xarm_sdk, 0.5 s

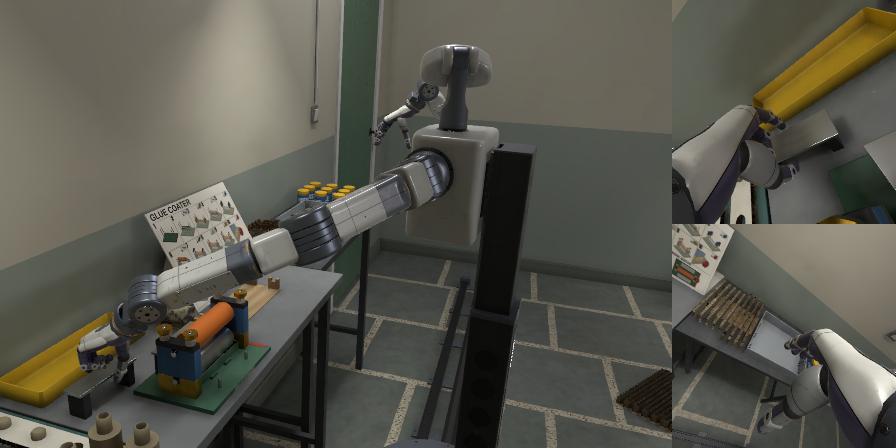R 340 -423 395, 0 0 -100, 100 0 0, 96, tips 15 -12 123, 21 106 124, 4 106 125, -13 107 122, -28 104 102. L 548 704 62, 5 1 -100, -99 -15 -5, 24, tips 16 -27 124, 21 -97 125, 5 -35 73, -10 -40 66, -21 -39 59. Base. Camera -241 1412 701, 37 -88 -30, -91 -40 4
right.set_servo_cartesian([340.2, -422.5, 395.2, -180.0, 0.0, 90.0])
right.set_gripper_position(850)
right.move_thumb(15.0, -12.0, 123.1)
right.move_index(21.1, 105.7, 124.2)
right.move_middle(4.0, 106.2, 125.3)
right.move_ring(-12.5, 106.7, 121.6)
right.move_little(-28.1, 104.4, 102.2)
left.set_servo_cartesian([547.6, 704.5, 62.3, -176.9, 0.1, -81.5])
left.set_gripper_position(214)
left.move_thumb(16.2, -27.0, 124.5)
left.move_index(21.0, -97.1, 125.4)
left.move_middle(5.2, -35.2, 72.5)
left.move_ring(-9.7, -40.2, 65.9)
left.move_little(-21.4, -38.9, 59.2)
base.move(0.0, 0.0, 0.0)

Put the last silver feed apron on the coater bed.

right.set_servo_cartesian([340.4, -422.5, 395.2, -180.0, 0.0, 90.0])
left.set_servo_cartesian([547.6, 704.3, 62.5, -177.2, 0.0, -81.5])
left.set_gripper_position(0)
left.move_thumb(19.3, -48.9, 120.5)
left.move_index(21.0, -81.9, 126.6)
left.move_middle(5.2, -35.3, 72.0)
left.move_ring(-9.7, -40.3, 65.5)
left.move_little(-21.4, -39.1, 59.1)
base.move(0.0, 0.1, 0.0)
